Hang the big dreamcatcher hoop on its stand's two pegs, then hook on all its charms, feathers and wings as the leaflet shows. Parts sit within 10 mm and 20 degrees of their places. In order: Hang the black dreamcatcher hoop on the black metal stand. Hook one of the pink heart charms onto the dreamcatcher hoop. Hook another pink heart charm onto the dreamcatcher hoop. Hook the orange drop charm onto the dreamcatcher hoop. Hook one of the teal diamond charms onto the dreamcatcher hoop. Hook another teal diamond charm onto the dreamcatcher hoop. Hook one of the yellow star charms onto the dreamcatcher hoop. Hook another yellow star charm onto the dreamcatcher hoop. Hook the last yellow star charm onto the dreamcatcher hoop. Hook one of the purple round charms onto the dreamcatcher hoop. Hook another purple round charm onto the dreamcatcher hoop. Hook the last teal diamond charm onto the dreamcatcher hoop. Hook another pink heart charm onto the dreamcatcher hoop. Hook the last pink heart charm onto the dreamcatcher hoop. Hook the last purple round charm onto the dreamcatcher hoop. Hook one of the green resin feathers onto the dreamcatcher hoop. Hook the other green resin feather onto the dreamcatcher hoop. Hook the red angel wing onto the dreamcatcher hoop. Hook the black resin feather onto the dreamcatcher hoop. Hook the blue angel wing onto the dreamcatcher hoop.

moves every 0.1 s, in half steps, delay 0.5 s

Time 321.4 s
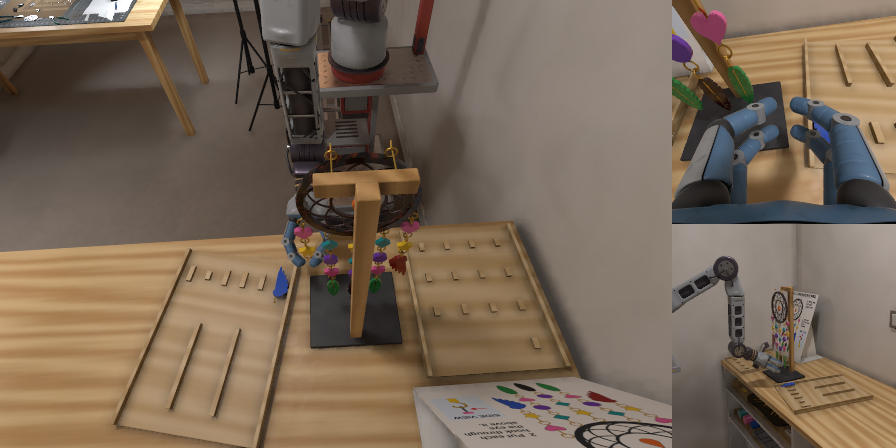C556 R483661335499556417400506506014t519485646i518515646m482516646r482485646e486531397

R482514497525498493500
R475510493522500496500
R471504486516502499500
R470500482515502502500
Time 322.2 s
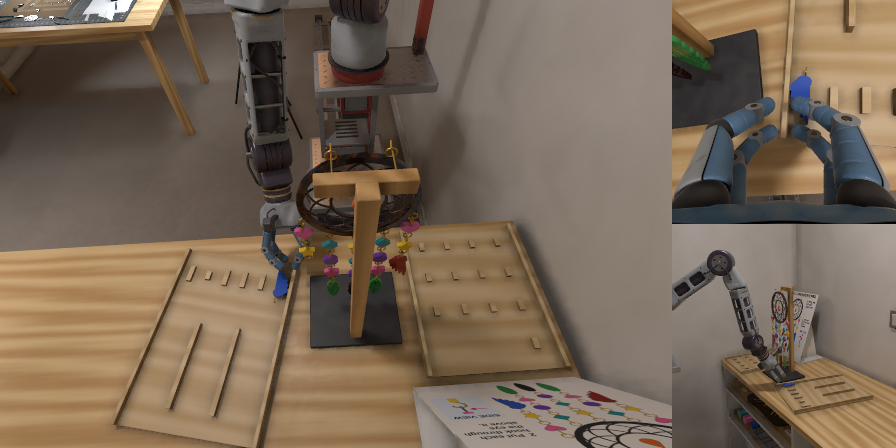C556 R473670339509584446401514505017t519483647i518516646m482517646r482484647e480528401

R498514501
hold
hold
hold
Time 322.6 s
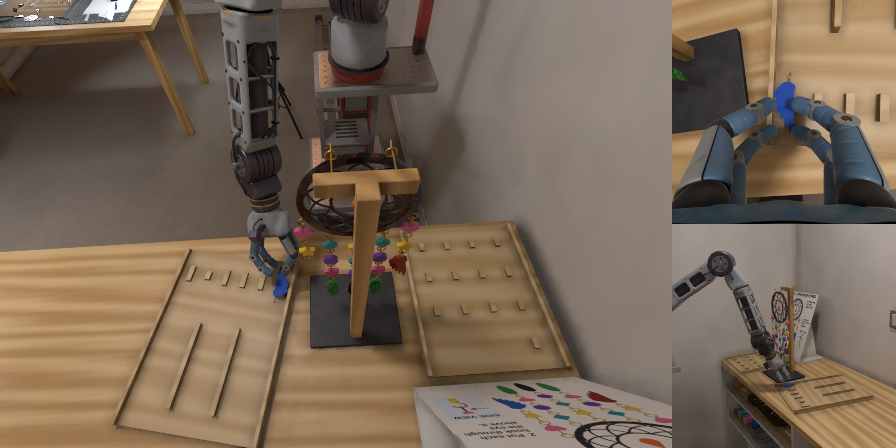C556 R467670335507588453401512507017t519483647i518516646m482517646r482484647e479530400

R502506499
R503512497
R503514497
R502512499
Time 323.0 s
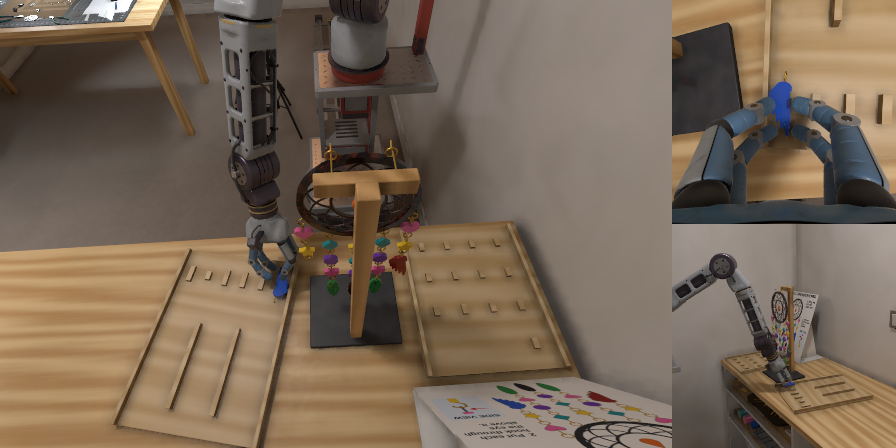C556 R467673335507589454401512508017t519483647i518516646m482517646r482484647e479531399

R500508500
hold
R498502501
hold
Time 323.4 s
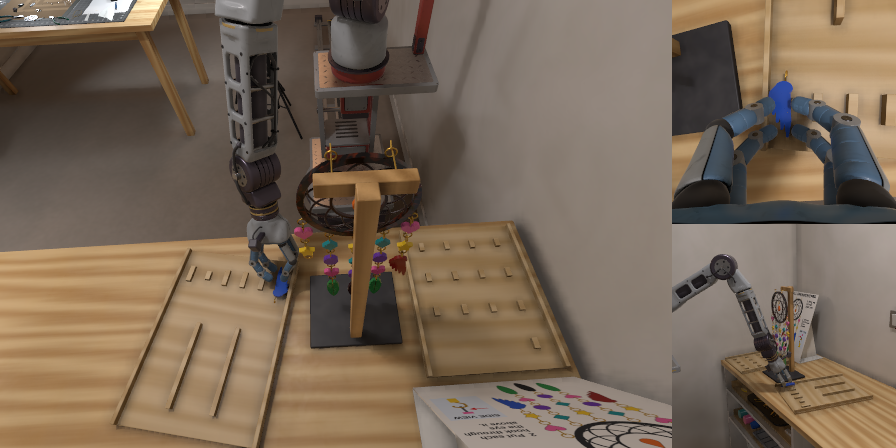C556 R468675334507589455401512508017t519483647i518516646m482517646r482484647e479533398

hold
hold
R500502500
R500504500
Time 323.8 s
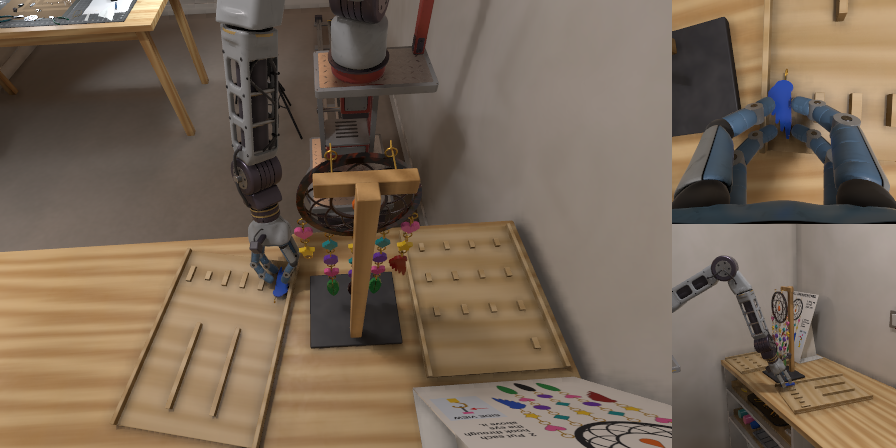C556 R468676334507589454401512508017t519483647i518516646m482517646r482484647e479534398

R499506498
R499506498
hold
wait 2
Rt500504500i500497500m500497500r500504500
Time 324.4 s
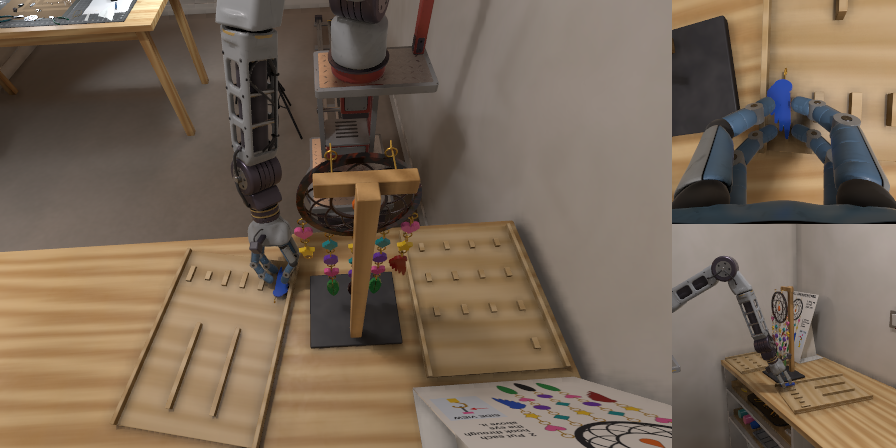C556 R467676335507589454401512508017t519483647i518516646m482517646r482484647e479534398

Rt500505500i500496500m500496500r500505500
Rt500505500i500495500m500496500r500505500
Rt500503500i500496500m500496500
Rt500502499i500497499m500496499r500504498
Rt500504498i500494497m500493497r500508497
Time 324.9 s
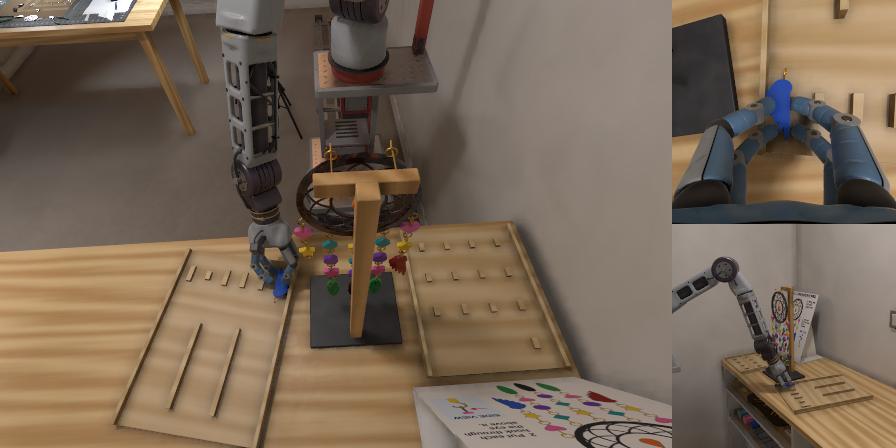C556 R467677334507589454401512508016t519484647i518516646m482516646r482484647e479535397

Rr500507497
Rt500505499i500494498m500494498r500507498
Rt500503499
Rr500503499
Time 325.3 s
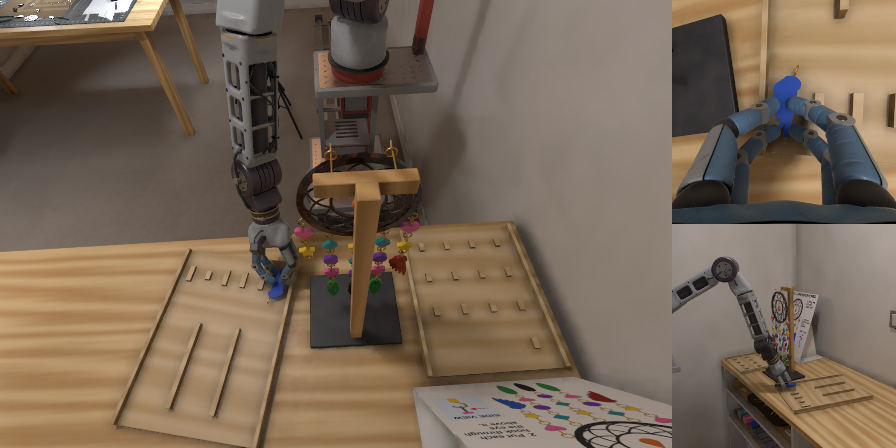C556 R467677334507589454401512508006t519489646i518511646m482512646r482489647e479535397

Rt500497502i500504503m500504503r500493503
hold
Ri500504502m500504502
Rt500499500
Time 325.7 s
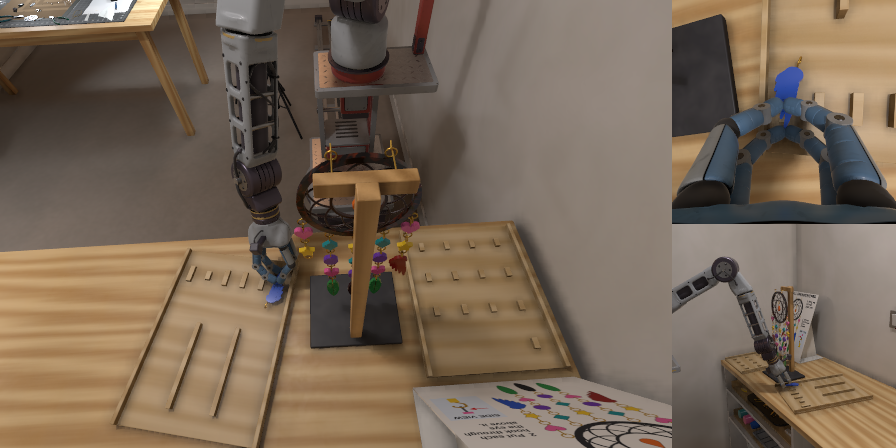C556 R467677334507589454401512508000t519493645i518506644m482506644r482496644e479535397

hold
R501500502
R501498504
R499494504
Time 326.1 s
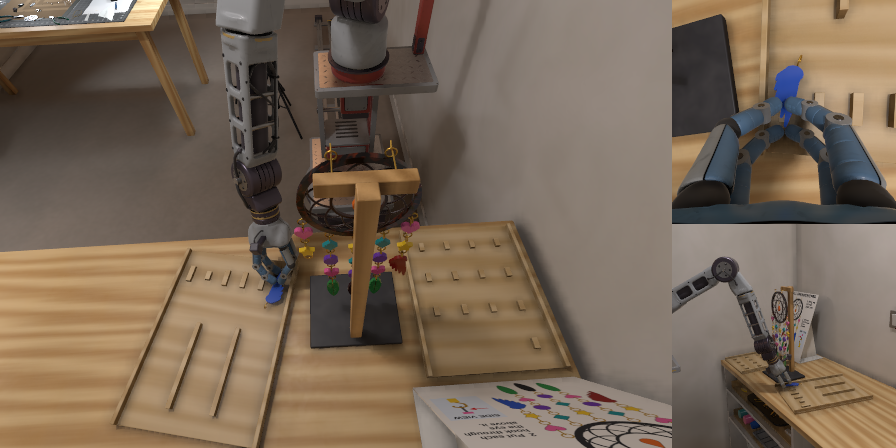C556 R467677334507589454401512508004t519490647i518510647m482509647r482490647e479535397

R497490503
R499490502
R500494500
hold
hold
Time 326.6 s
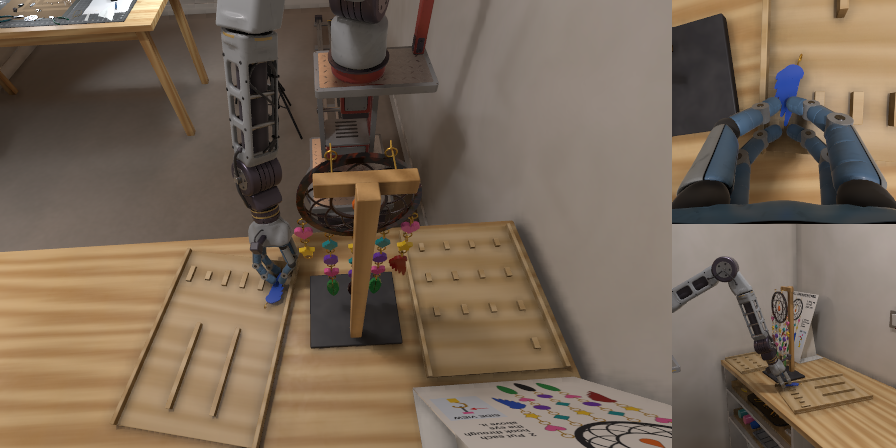C556 R467676335507589454401512508005t519490647i518511647m482510647r482489647e479534398

Rt500503500i500496500m500496500r500504500
Rt500505500i500494500m500495500r500505500
Rm500495500r500506500
Rt500501500i500497499m500497499r500503499
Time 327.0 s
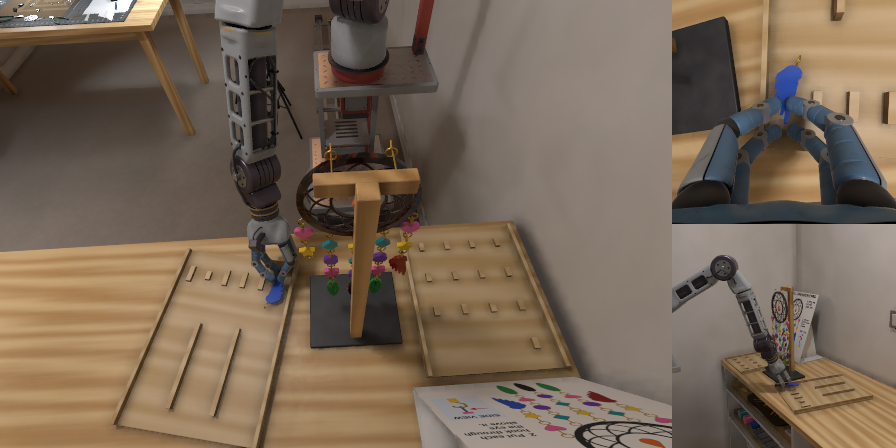C556 R467675335507589454401512508005t519490647i518511647m482510647r482489647e479533398

R499498498t500504498i500493497m500494497r500507497
R499498496m500493497
R500498494
R503500495
R505500496
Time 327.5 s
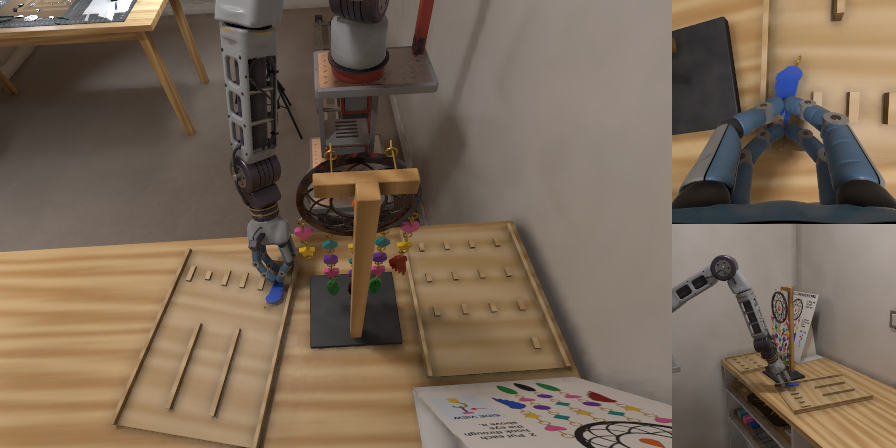C556 R467675335507589454401512508000t519493647i518507647m482507647r482493647e479533398

R507500496
R509500495
R509500495
R509500495
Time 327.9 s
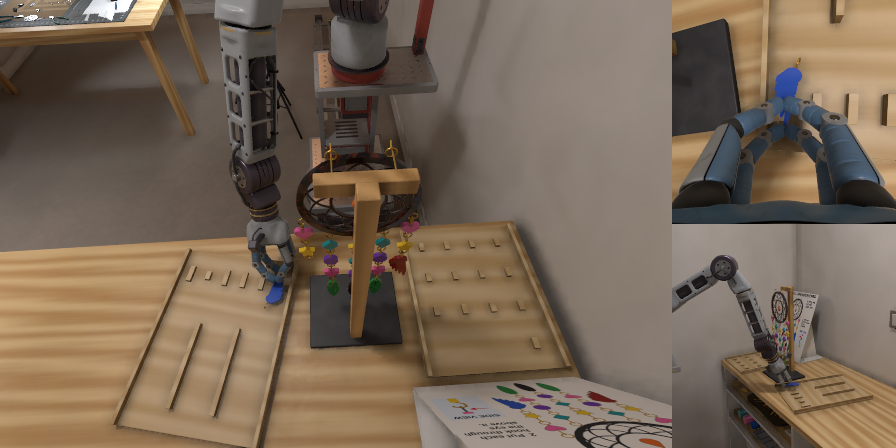C556 R467675334507589454401512508000t519494646i518506647m482506646r482494647e479533398

R509500495
hold
R504500499
hold
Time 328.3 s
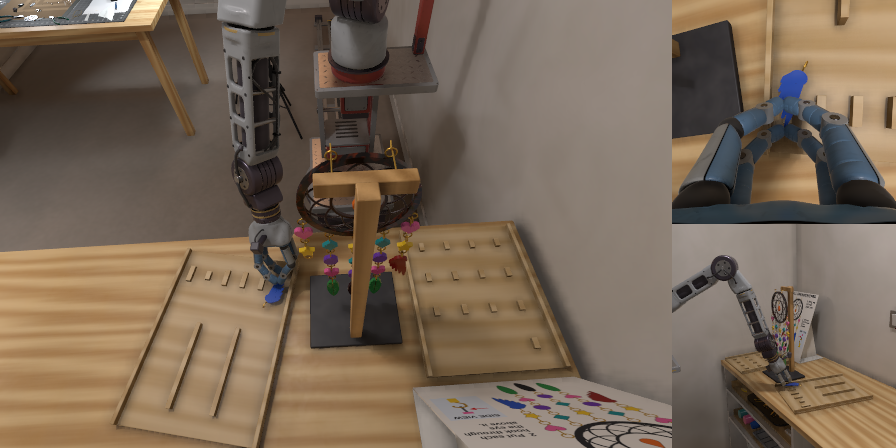C556 R469675333507589455401512508000t519494646i518506647m482506646r482494647e480533398

hold
hold
R501500498500504500500
R503500497498510501500
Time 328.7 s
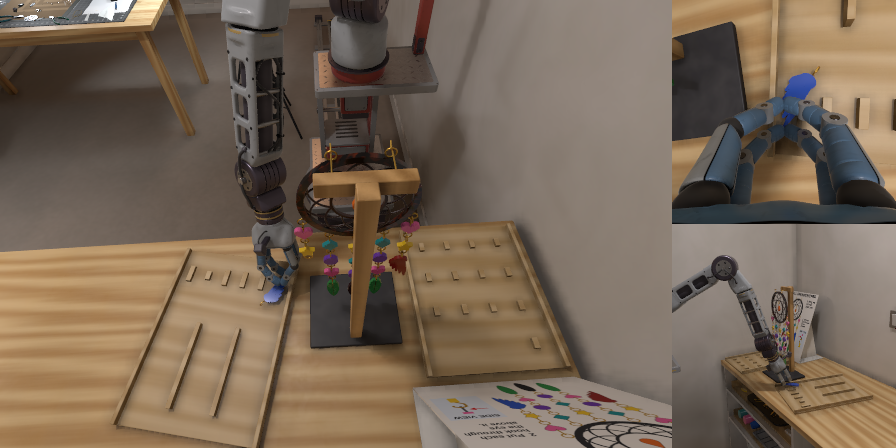C556 R470675333507589454401512508000t519494646i518506647m482506646r482494647e481533397

R505500496498514501500
R506500498498516501500
R505500496496516501500
R505500496496516501500
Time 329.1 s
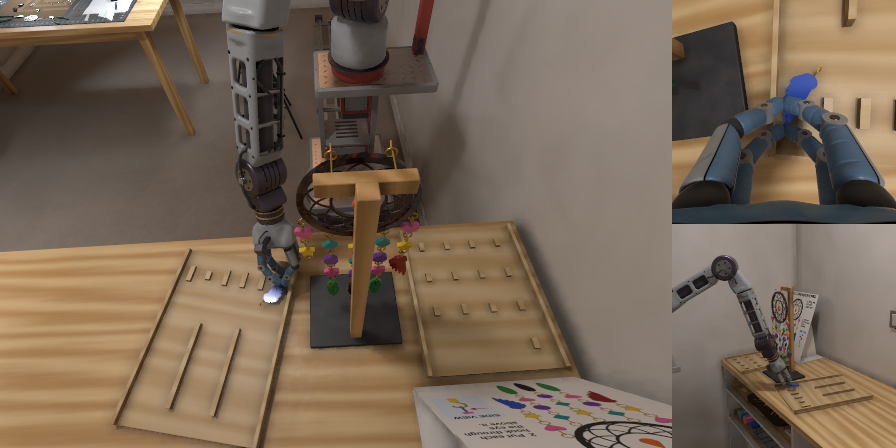C556 R470675332507589454401512509000t519494646i518506647m482506646r482494647e481533397

R503500495498512501500
R499500496498510501500
R495502497498508501500
R493502498498506501500
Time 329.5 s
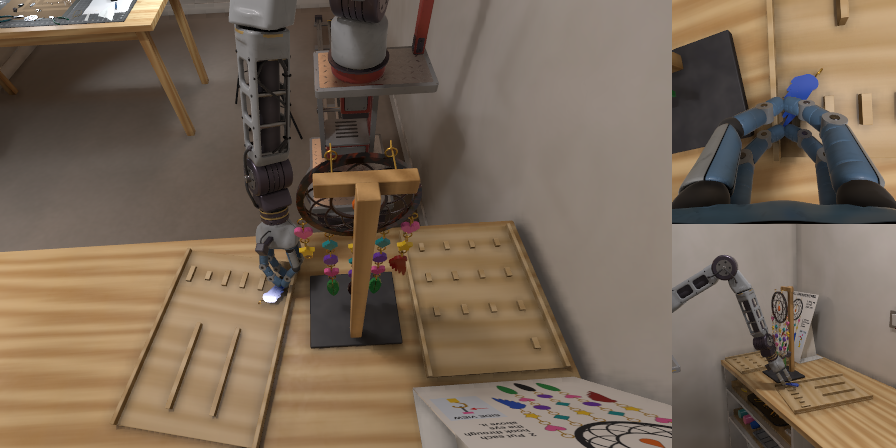C556 R471675332502588452403512519000t519494646i518506647m482506647r482494646e484533396

R493502496
R492500494
R493500496
R493500498
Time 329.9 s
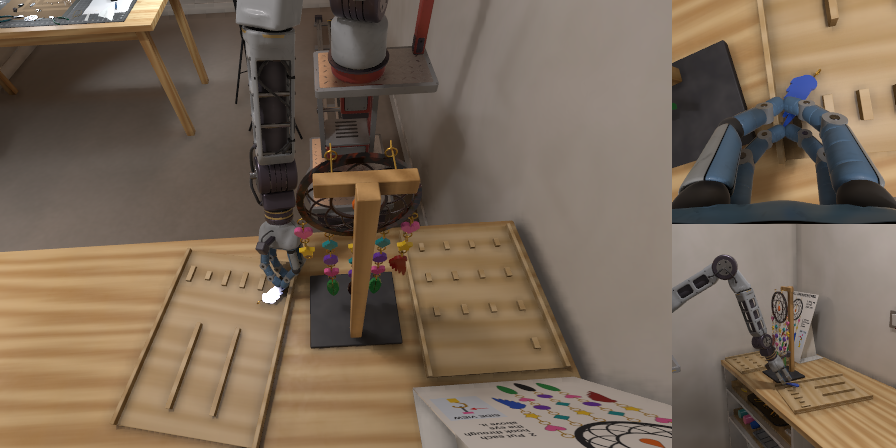C556 R471675331497587451404512526000t519494646i518506647m482507647r482495646e485533396

hold
R499500498
hold
hold
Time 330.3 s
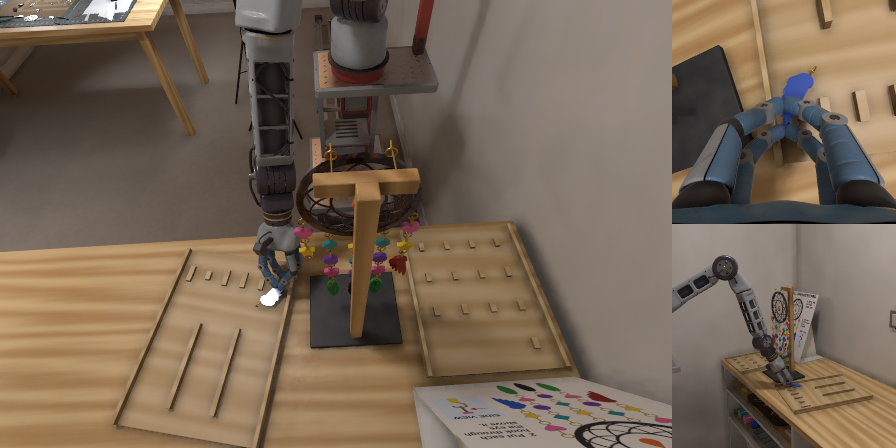C556 R470675330497587451405512527000t519494646i518506647m482507647r482494646e485533396

R498500501500502500500
R494500500500504500500
R492500500500508500500
R492502500498510501500
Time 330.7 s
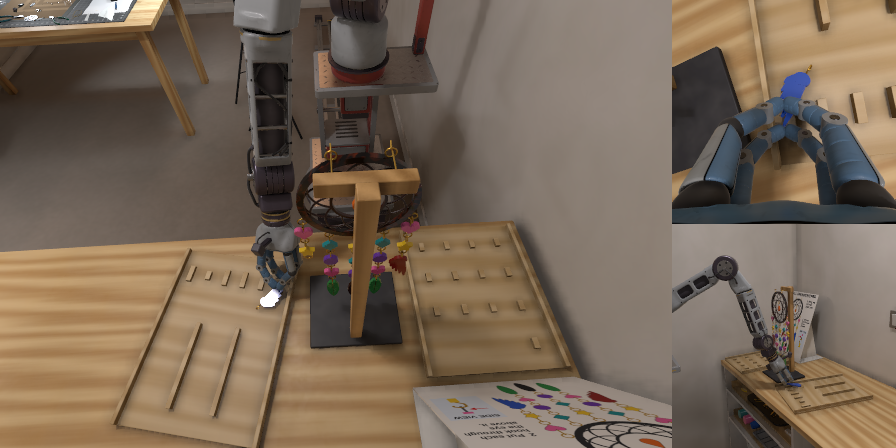C556 R469675330497587451405512527000t519494646i518506647m482507647r482494646e484533396

R494502500498510501500
R494500500498508501500
R494500500498508501500
hold
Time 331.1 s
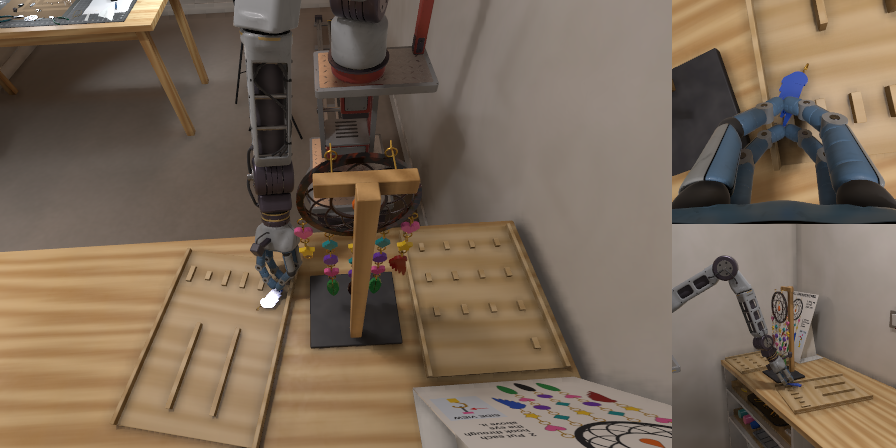C556 R468675330495587451405512530000t519494646i518506647m482507647r482494646e484533396

hold
hold
R500500500500506500500
R502500499498510501500
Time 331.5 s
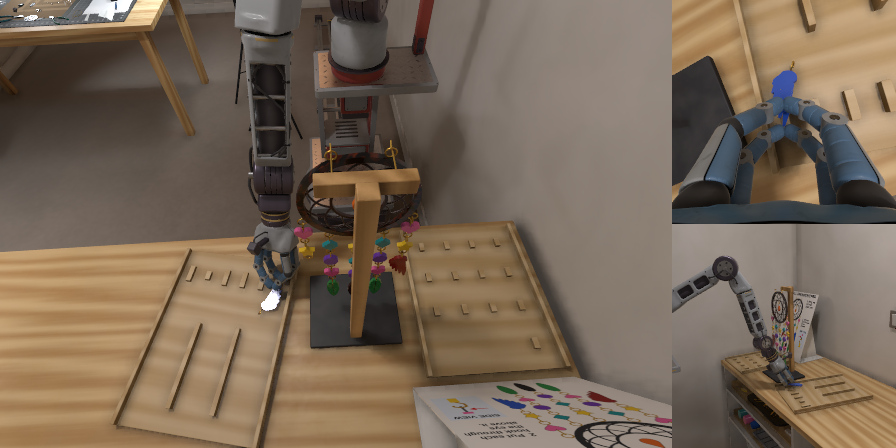C556 R467675330492586450408512536000t519494646i518506647m482506647r482494647e485534395

R504500499499512502500
R506498498497512503500
R508498500497516503500
R506500500496518501500
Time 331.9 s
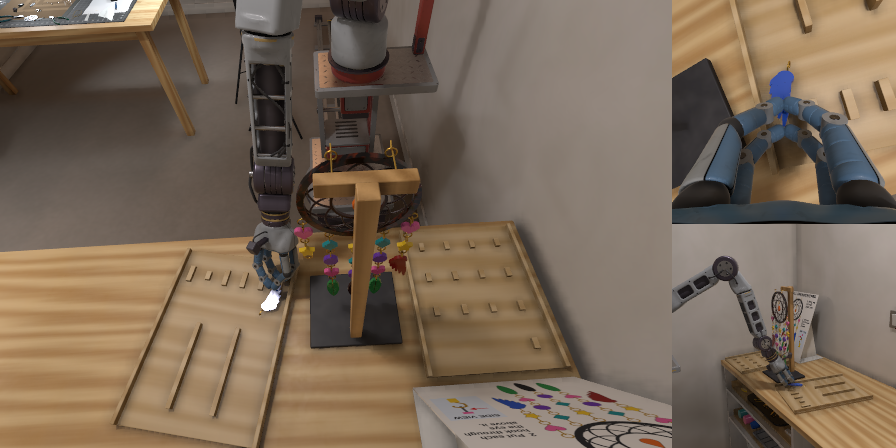C556 R466675330491586450408512538000t519494646i518506647m482506647r482494647e485534395

R506500498498518501500
R504500499499514502500
R504498499499508502500
R500500500
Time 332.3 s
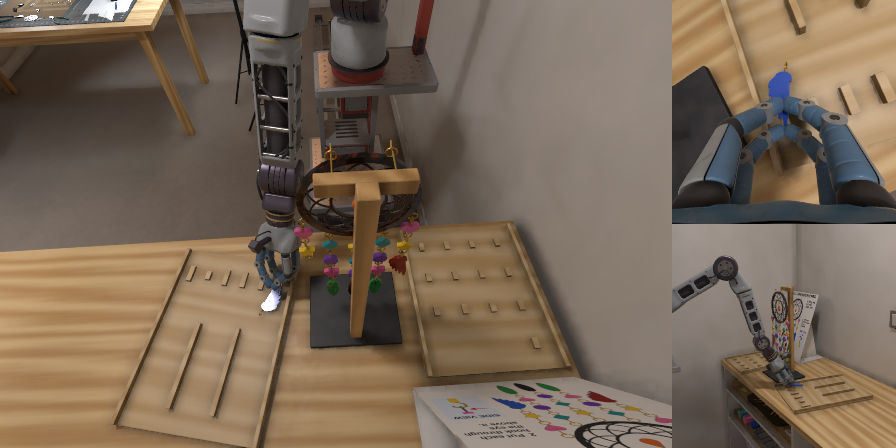C556 R467675330485585449412512546000t519494646i518506647m482506647r482494647e488534394

hold
hold
R501492504502500499500t500506498i500492497m500491497r500508497
R503484503505500496500i500491496m500491496
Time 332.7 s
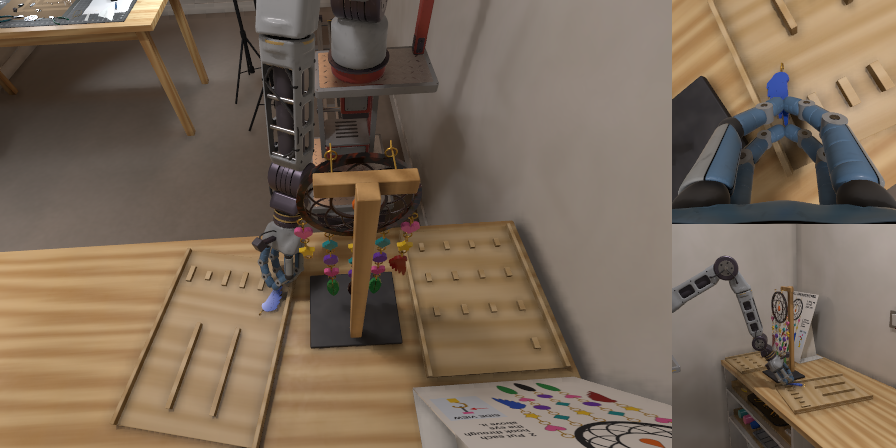C556 R468675330479584450417512555000t519494646i518506647m482506647r482494647e491534393

R502484499512498492500t500503498i500495497m500495497r500505497
R498490492519494488500t500501499i500498499m500498499r500502499
R495492485524492489500t500495500i500505500m500505500r500495500
R494492481526492490500t500498500i500502500m500502500r500498500
R494496479529492493500t500495500i500505500m500505500r500495500
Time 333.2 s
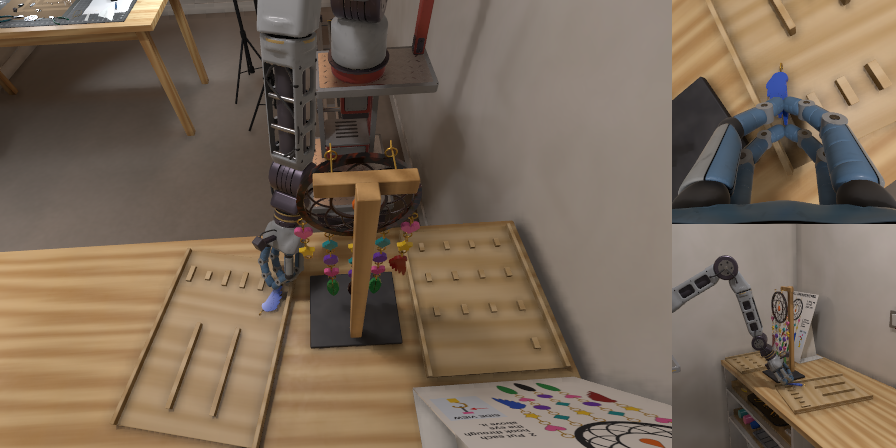C556 R468673330479585451417512555000t519494647i518506647m482506647r482494647e491532394

R490500480529492498500t500499500i500502500m500502500r500498500
R490502480529494498500t500496500i500505500m500505500r500495500
R490500480529498498500t500499500i500502500m500502500r500498500
R490502480528502496500t500495500i500505500m500505500r500495500
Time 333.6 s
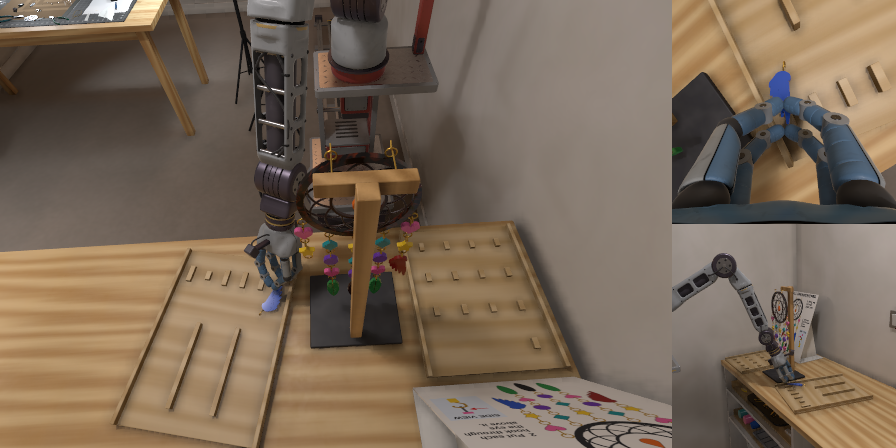C556 R468672328488593464415510553001t519491646i518508647m482508646r482491647e490531395

R489502483525504493500t500498500i500502500m500502500r500498500
R490506486526508488500t500495500i500505500m500505500r500495500
R492506488525510484500t500499500i500502500m500502500r500498500
R494506485524510482500t500496500i500505500m500505500r500495500
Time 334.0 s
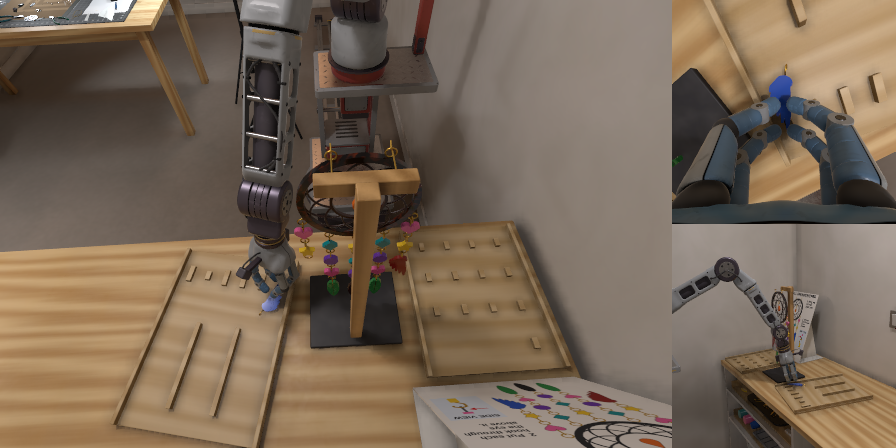C556 R466672324491598484414501550008t519488646i518512646m482512646r482488647e489537392

R494506487523510481500t500498500i500502500m500502500r500498500
R496508487523508481500t500495500i500505500m500505500r500495500
R496510487521506481500t500493500i500507500m500507500r500493500
R497512488520502484500t500492500i500508500m500508500r500492500
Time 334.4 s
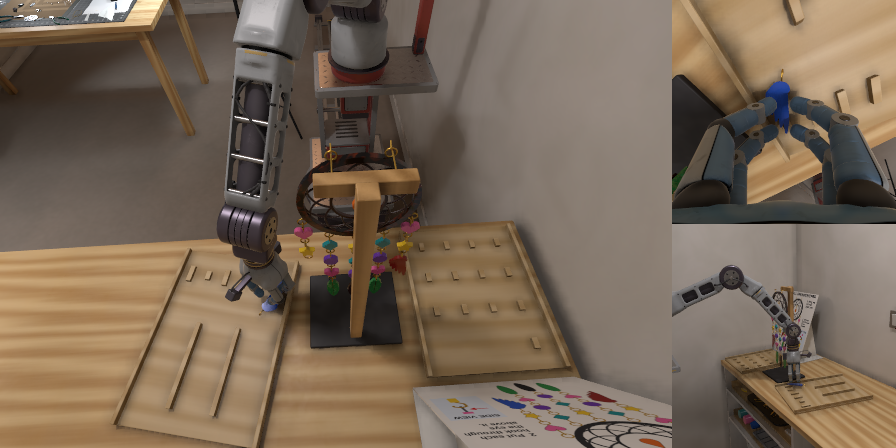C556 R464673322499600502416498554016t519484646i518516647m482516646r482484647e487547388

R497512490517500487500
R498512494512500490500
R499508498508500493500i500502500
R500506500m500501500
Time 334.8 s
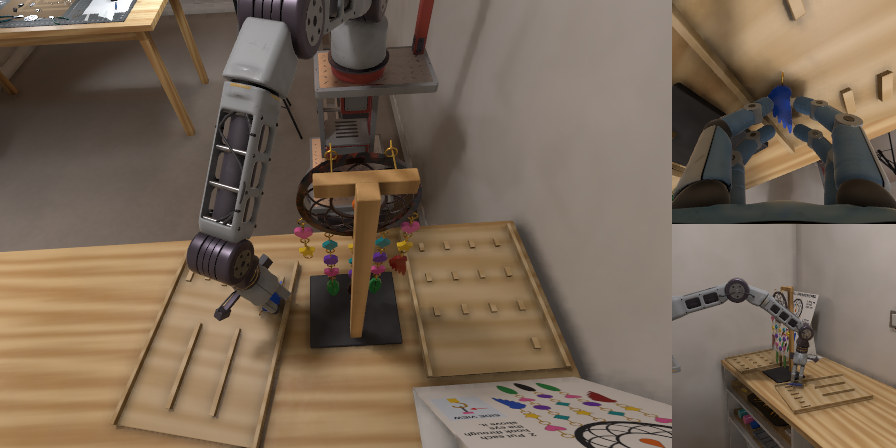C556 R464674319513598518419499559026t519479646i518521647m482521647r482479647e483563384

hold
hold
hold
R500504500
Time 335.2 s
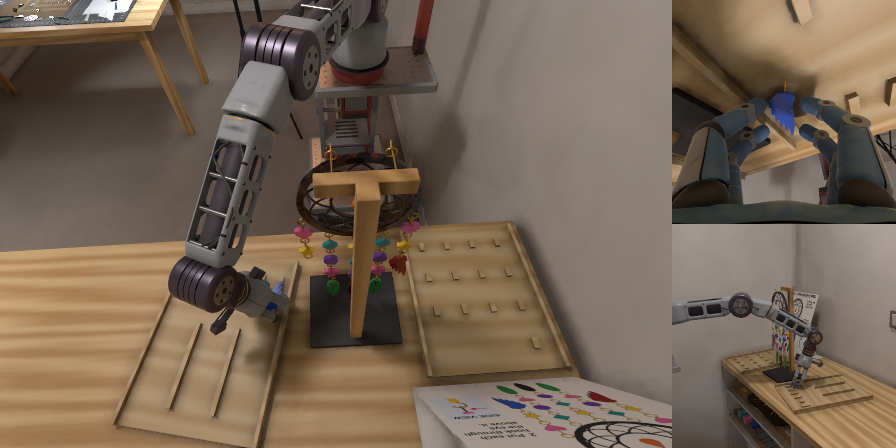C556 R464676319520594528419500559037t519473646i518526647m482526647r482473647e481577382

R500506500
R500508500
R500506500
R499504502
R497502503
R495500504498506501500
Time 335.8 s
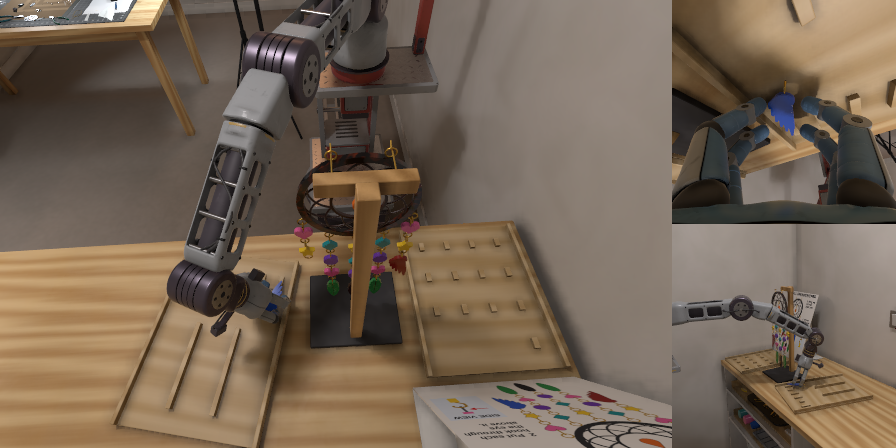C556 R464677319520594528419500559038t519473646i518527647m482527647r482473647e481579382

R497500503498512501500
R497498505499516502500
R495500504497516503500
R495500504497516503500
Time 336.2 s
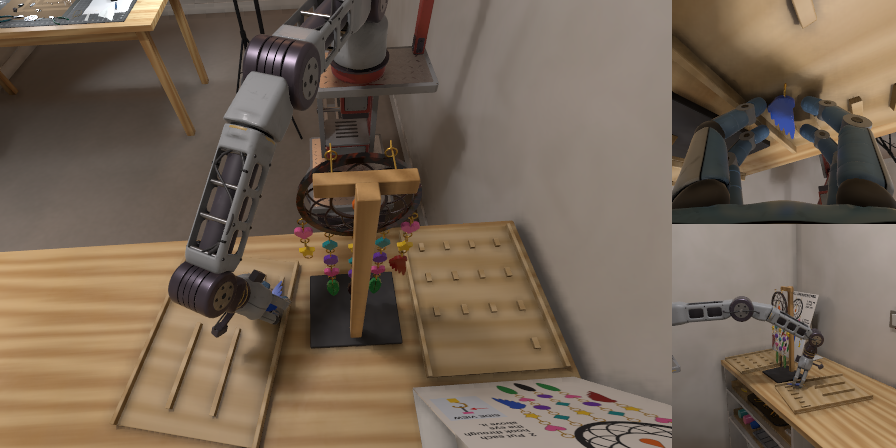C556 R463678319520594528419500559038t519473646i518527647m482527647r482473647e481579382

R495500506497516503500
R497500503497516503500
R497500503496514501500
R498502501498508501500
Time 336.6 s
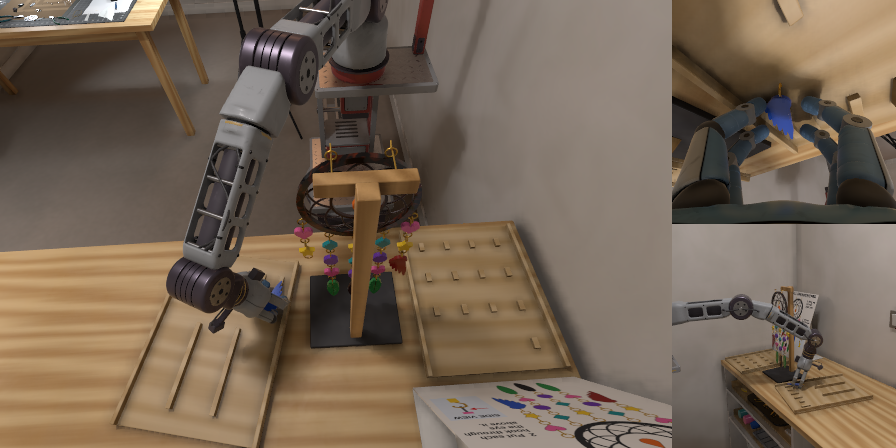C556 R463678319521594525424500565038t519473646i518527647m482527647r482473647e479575383

hold
R500500500
hold
hold
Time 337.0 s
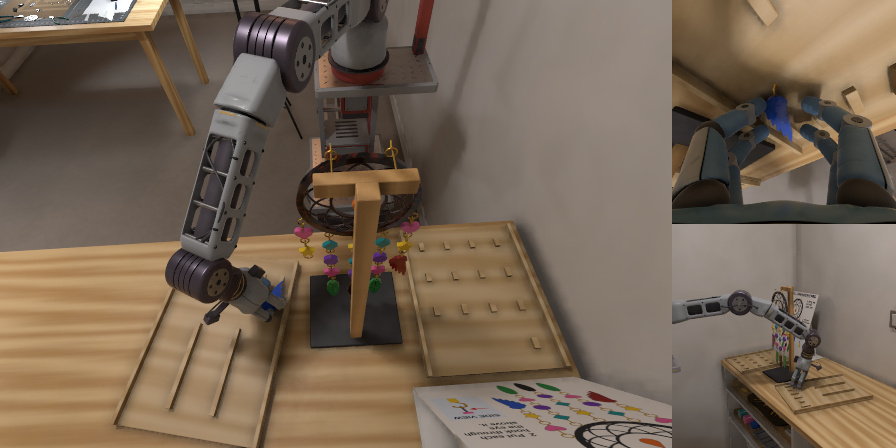C556 R462678320522595520432500574038t519473646i518527647m482527647r482473647e478571384

R501498498502500499500
R503496495
R498498494503502497500
R492500494503502495500
R488504495503502495500
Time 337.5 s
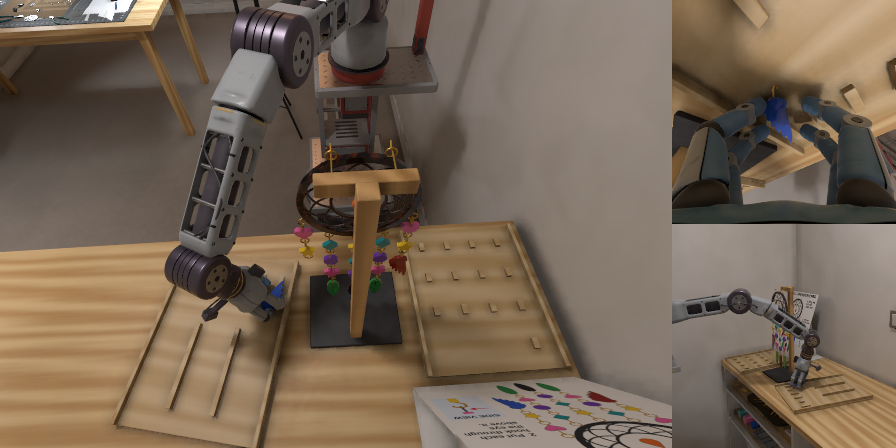C556 R462678320522596519434500575038t519473646i518527647m482527647r482473647e478570384

R489502497503502497500
R488502502
R487502504501502498500
R490500501
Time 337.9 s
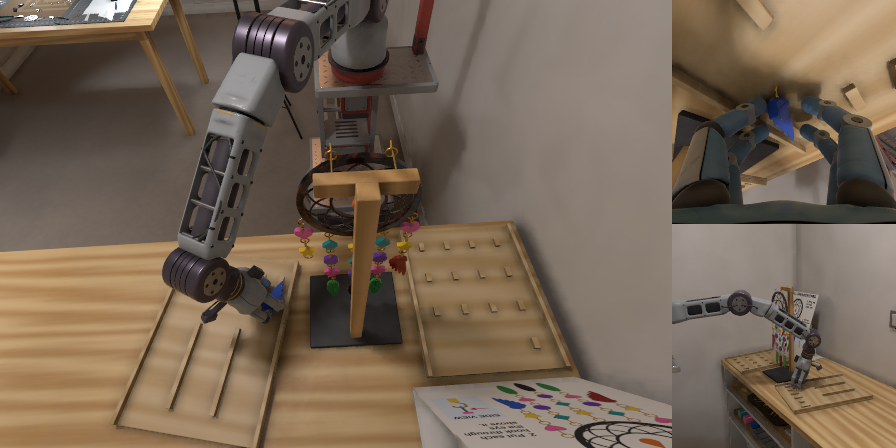C556 R461677319524595521435500576038t519473646i518527647m482527647r482473647e478574383

R494502500
hold
hold
hold
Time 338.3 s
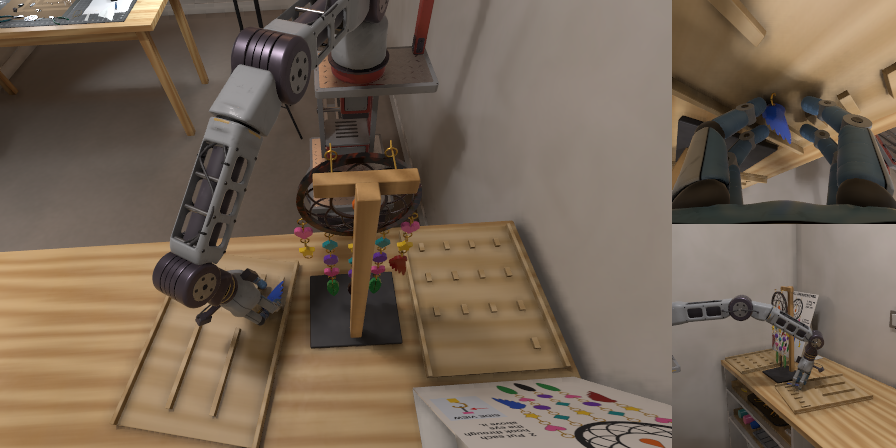C556 R459678319526594522435500576038t519473646i518527647m482527647r482473647e476578384

R500500500502500501500
R498498501506500505500
R499498502504502505500
R497498503501506504500
R493500506501508502500
